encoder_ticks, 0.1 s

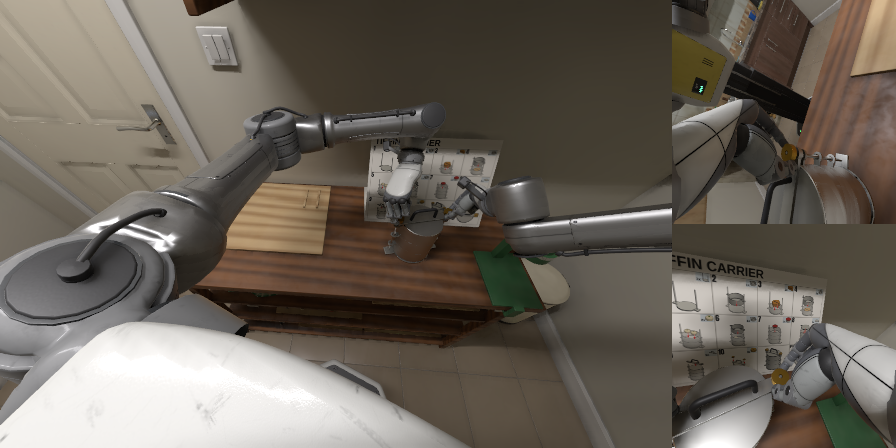R joints 98 51 -122 117 26 -45 144, 656 -82 178, 6 34 -94, 98 -20 -1, 12, tips 15 31 134, 17 69 135, 7 48 68, -11 47 60. L joints 73 33 -63 83 120 -103 -131, 571 46 179, -8 -35 -93, 98 -20 0, 12, tips 15 -31 134, 17 -69 135, 7 -49 68, -11 -47 61. Torso joints 726. Base. Head 25 51. Camera 126 33 659, 57 27 -78, 43 -90 0
3160,2626,658,3378,2343,1533,3683,12,15,31,134,17,69,135,7,48,68,-11,47,60,2883,2421,1334,2989,3414,876,562,12,15,-31,134,17,-69,135,7,-49,68,-11,-47,61,726,0,0,2048,2335,2628

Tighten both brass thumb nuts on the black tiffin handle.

3150,2609,685,3395,2382,1440,3724,0,16,42,131,18,58,132,7,48,68,-11,46,60,2914,2403,1292,2964,3419,848,490,0,15,-39,132,18,-59,133,7,-48,68,-11,-46,61,727,0,0,2048,2335,2628
